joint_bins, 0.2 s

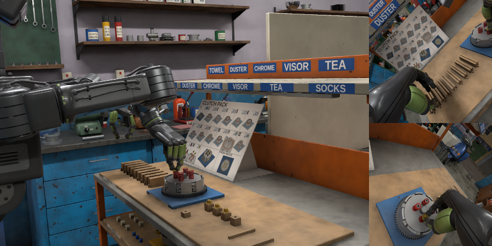R joints 97 5 -104 85 75 -106 139, 498 -33 107, 0 -1 -100, 48 -88 1, 0, tips 14 36 124, 17 55 125, 6 45 63, -10 43 56, -22 42 51. L joints 94 76 -86 122 75 -65 36, 447 283 172, -2 -1 -100, -97 25 2, 21, tips 15 -29 125, 24 -65 126, 6 -64 125, -10 -41 66, -21 -39 59. Torso joints 431. Base. Camera -30 -1052 398, 48 87 -14, 87 -49 -5

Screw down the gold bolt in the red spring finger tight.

132 122 122 116 143 128 140 0 128 128 128 128 128 128 128 128 128 128 128 128 128 128 128 128 128 128 127 128 128 127 56 128 128 128 128 128 128 128 128 128 128 128 128 128 128 128 128 128 128 128
